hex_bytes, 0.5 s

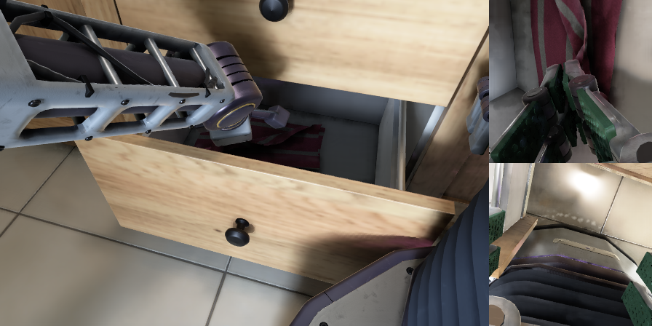R 292 270 247, 0 100 0, 96 0 -29, 112. L -30 433 454, 1 82 57, 16 56 -81, 2. Camera 616, -2 75 66, 100 2 0

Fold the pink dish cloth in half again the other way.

8008008008008008000027DE72381D96B7F8A05FFF
